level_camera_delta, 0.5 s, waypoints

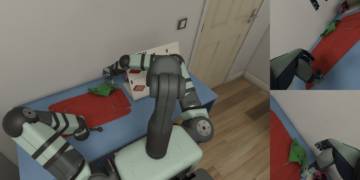R -160 722 819, -11 98 14, -60 -17 78, 81, tips 13 -10 103, 18 89 104, 3 89 105, -11 90 102. L -280 829 550, -11 97 24, 41 26 -87, 20, tips 14 -17 90, 14 -61 91, 5 -37 63, -8 -33 55. Base. Camera 911, 0 71 71, 100 0 0

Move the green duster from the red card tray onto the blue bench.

R461567558497506498481t500523503i500488502m500493500r500494500 L500500500500500500501t500500500i499500500m500500500r500500500 B500500500
